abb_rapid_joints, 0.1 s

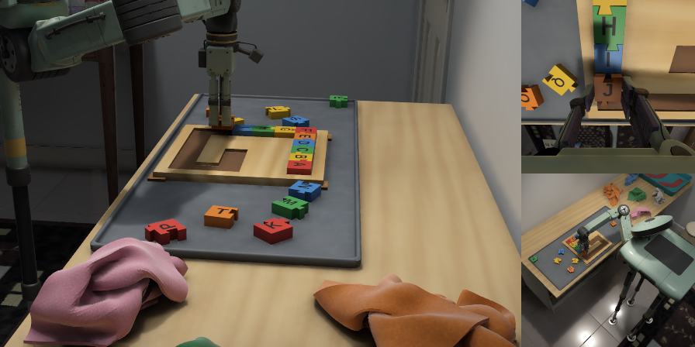R joints 43 108 -82 128 -71 85 85, 562 150 62, 0 0 -100, 2 -100 0, 42. Torso joints 554. Base. Camera 826 -1457 517, -11 93 -34, 99 12 1
MoveAbsJ [42.7,107.6,-82.1,127.8,-71.3,85.3,84.5], vmax, fine, tool0;
g_MoveTo 42.3;
Set_torso [554.4];
Set_base [0.0,0.0,0.0];

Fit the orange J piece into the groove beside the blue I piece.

MoveAbsJ [42.6,107.5,-82.4,128.0,-71.7,85.0,84.7], vmax, fine, tool0;
g_MoveTo 32.5;
Set_base [-0.1,0.0,0.0];
